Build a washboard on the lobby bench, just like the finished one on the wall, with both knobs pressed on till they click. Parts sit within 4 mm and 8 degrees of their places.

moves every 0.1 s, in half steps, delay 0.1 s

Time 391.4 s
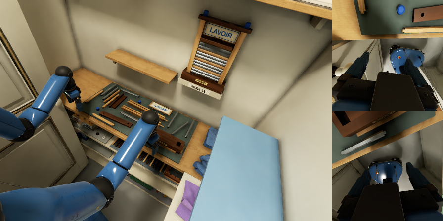C545 R503681358500600500577500437094e468640289 L389681420500600500577500437094e372646346

hold
B501501500
B505503499
L500500500 B511505498
B516508497
B520511496
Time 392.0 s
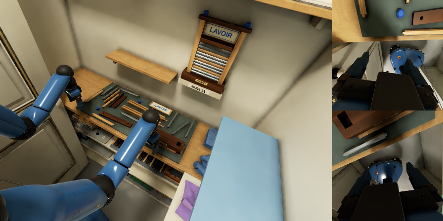C545 R504681361500600500577500436094e468640291 L391680423500600500577500436094e372646349

B524513495
B528515495
B530516495
B532517494
B533518494
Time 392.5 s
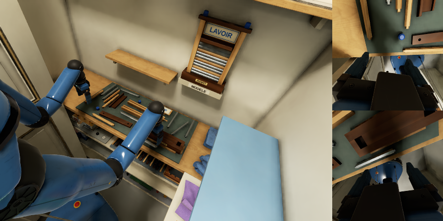C545 R509681376500600500576500435094e472640306 L397681441500600500576500435094e377646365

B534518494
B533518494
B532517494
R499498498 B530516494
B527515495
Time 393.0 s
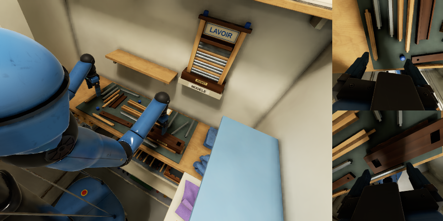C545 R516681394500600500574500433094e477640324 L405681461500600500574500433094e383646386

B524513496
B520510496
B515508497
B510506498
B505503499
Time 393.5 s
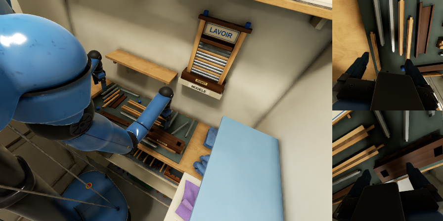C545 R520681405500600500573500432094e480640337 L411681474500600500573500432094e388646400

hold
hold
hold
hold
hold
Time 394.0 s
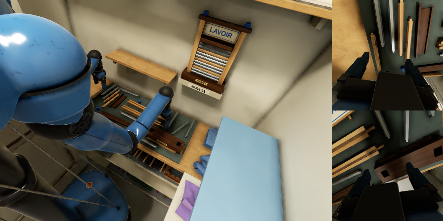C545 R520681404500600500573500432094e481640338 L411681474500600500573500432094e388646401

hold
hold
hold
R500500493500502500500 L501500494500502500460
R501508471500510500500 L518512479498510501460
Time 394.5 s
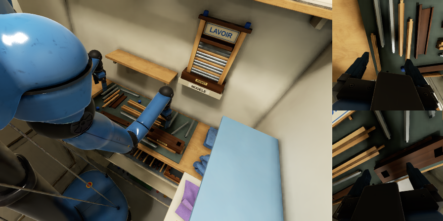C545 R520681405500600500573500432094e481640338 L411681474500600500573500432094e388646401

R504516446500520500500 L539526464498518504460
R507518425500528500500 L554532454497526507500
R509516412500534500500 L565530452498532508460
R510514406499536498500 L568526457498532508474
R510510406499536498500 L566520466499532510500
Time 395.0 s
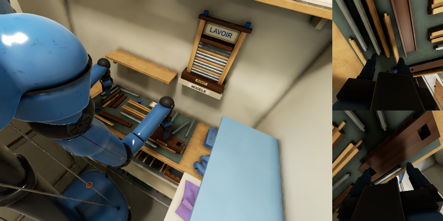C545 R522685386500600500554500416094e476645326 L424688463494600498556502417054e390647396

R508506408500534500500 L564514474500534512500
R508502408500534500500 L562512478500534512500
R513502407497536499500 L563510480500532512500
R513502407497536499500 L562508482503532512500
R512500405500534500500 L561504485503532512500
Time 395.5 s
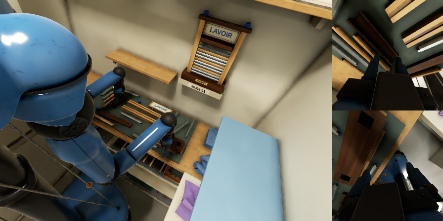C545 R525686360501600500523500403094e468649310 L442692456482598503526508404042e398646396

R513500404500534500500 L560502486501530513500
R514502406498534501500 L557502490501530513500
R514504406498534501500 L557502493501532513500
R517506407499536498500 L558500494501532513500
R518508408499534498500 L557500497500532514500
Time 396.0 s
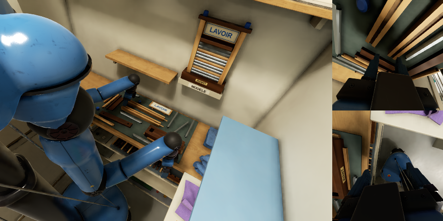C545 R528687334500600500489500401094e459650302 L458693453471595512495511401042e410642398

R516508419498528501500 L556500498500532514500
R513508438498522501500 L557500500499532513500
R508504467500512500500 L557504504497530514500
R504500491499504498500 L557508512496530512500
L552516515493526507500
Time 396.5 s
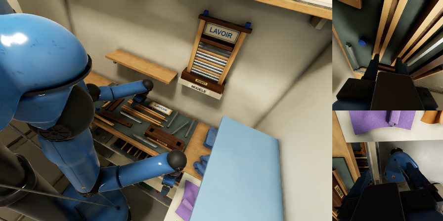C545 R531688317500600501469501405094e456650302 L474694453462590521464506407042e425634402

L540520515490520504500
L521512511493510500500
hold
hold
hold
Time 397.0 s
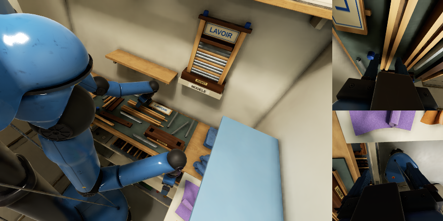C545 R531688318500600500469500405094e455650302 L482697456463591520453500412042e435625406

hold
L495514503
L490528506
R500500500 L488532507
L490526506
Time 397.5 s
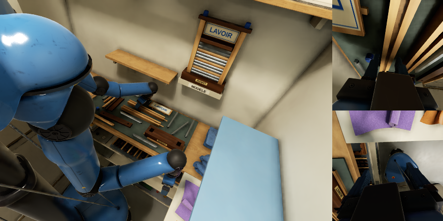C545 R531688318500600500469500405094e455650302 L480701457463591520453500412042e435625407

L492514503
L498504501500500500500
L500500500
L500498500500500500460
L500500500500500500460
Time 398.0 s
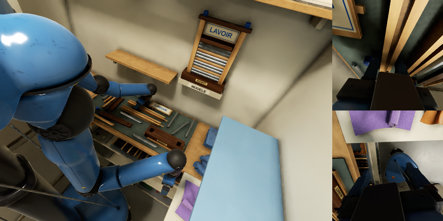C545 R531688317500600500469500405094e455650302 L479704458463591520453500412042e436624408

L498500501500500500460
L500498500500500500466
L499498498
hold
hold
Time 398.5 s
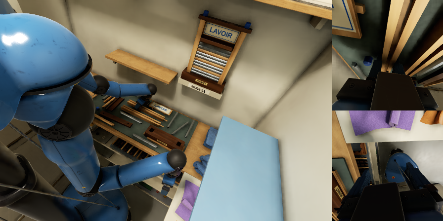C545 R531688318500600500469500405094e455650302 L479704458463591520453500412029e435624408

hold
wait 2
L511482488499500494500
L526466474499500487500
L543460456498502478500
L558460442494502471500
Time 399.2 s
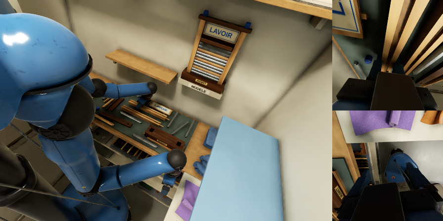C545 R531688318500600500469500405094e455650302 L483699454469593519453503412029e433628405

L567458441490502469500
L568458446487502468500
L557462455487502472500
L543470466490502480500
L522484482495500489500
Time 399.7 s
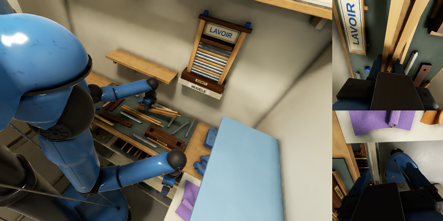C545 R531688317500600500469500405094e455650302 L499688439496599511452508412029e429633399

L506494494
hold
hold
L521484484494500490500
L540468466487502480500
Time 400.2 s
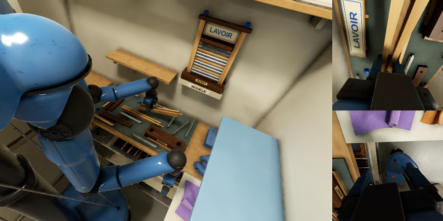C545 R531688318500600500469500405094e455650302 L502687437500600509453508412029e429633398

L547456451486502474500
L551450442482502471500
L552448437481502469500
L548450434479502471500
L542454431479502471500
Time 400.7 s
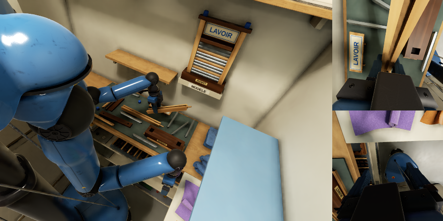C545 R531688317500600500469500405094e455650302 L515674422526596493453506412029e428634396

L538454429478500469500
L537458427478500469500
L537464427479500471500
L539470426479500471500
L539478426479500471500
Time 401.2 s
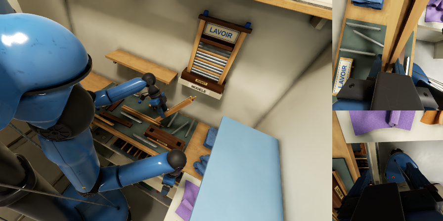C545 R531688318500600500469500405094e455650302 L526663402551582475454501411029e424637392

L544486430481500469500
L547494433483498468500
L555506437482498467500
L562518445484498467500
L569532456488500470500
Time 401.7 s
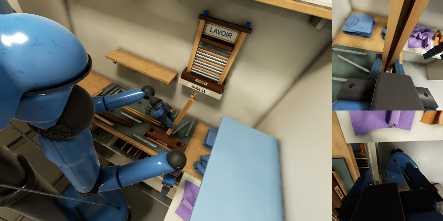C545 R531688318500600500469500405094e455650302 L540662383572558462455499411029e421640386

L570540468490500473500
L544546484494498483500
L517544497
L501526502
L498508501500500500500
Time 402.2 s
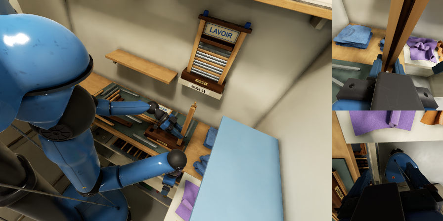C545 R532689318500600500469500405094e455650302 L552672377581543459455500411029e427637385

hold
hold
L499506498499500498500
L499514498
L499524498
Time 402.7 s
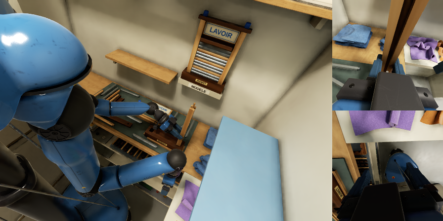C545 R531688318500600500469500405094e455650302 L552674377581542459455500411029e427637385

L499530498
L499534498
L500534500
L500520500
hold
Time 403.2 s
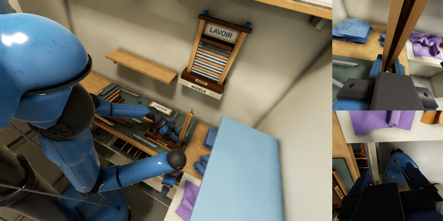C545 R531688318500600500469500405094e455650302 L552683376581542459455500411029e429636385

hold
L498500501500500500515
L500500500500500500513
hold
hold
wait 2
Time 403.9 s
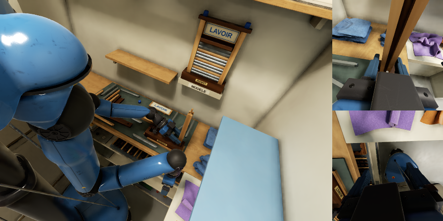C545 R531688318500600500469500405094e455650302 L552683377581542459455500411042e429635386

hold
hold
hold
R500488526504492495460 L472486513
R499476555509484487460 L446474527
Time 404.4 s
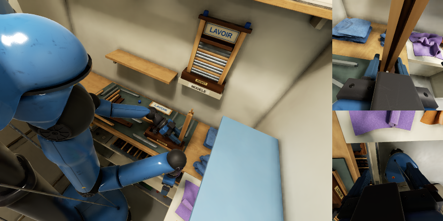C545 R531688318501600500470501405094e455650302 L551682377581542459455500411042e429635386

R495470579508478483460 L427480541499490506500
R495470593507474481500 L418488549496480512500
R496476599503472482460 L414496554496472517500
R499484600499470484460 L413500557496468519500
R500492602493470488500 L414502559494468520500
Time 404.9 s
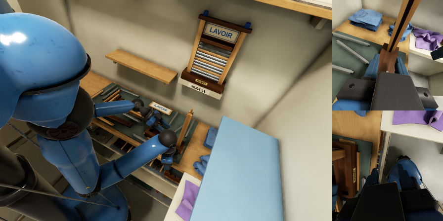C545 R531681342516598507494508400044e456650300 L530679390582550472471494405042e408646384

R502498600487472491500 L414502559495468522500
R502504600485472495500 L412504560497468521500
R502508600483472499500 L410504559496468519500
R503512599482472504500 L409504557494468520500
R507516597482470509500 L409502557495468522500
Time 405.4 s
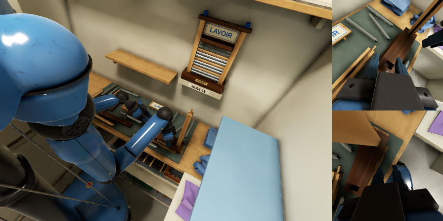C545 R531682370520598498521493403025e468649312 L505679406576564493503487401042e389650379

R515520595486470511500 L410502559495468522500
R522522592490470514500 L408504557495468522500
R534526588493470516500 L408504557497466521500
R543532584498470515500 L408502557497466521500
R551536574505470516500 L409502555495468522500
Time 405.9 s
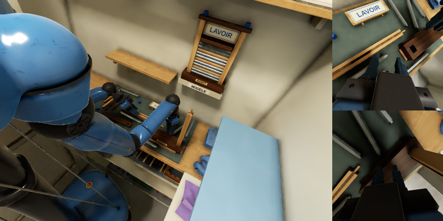C545 R538689396509599490550487414025e484640335 L480680422561578512536486408042e378650374

R559536564511470514500 L411502554495470522500
R560532550514476510500 L408502553497468521500
R551528536513482509500 L406502554497468521500
R531516519509488504500 L405502555495468522500
R512504504 L406502554495468522500
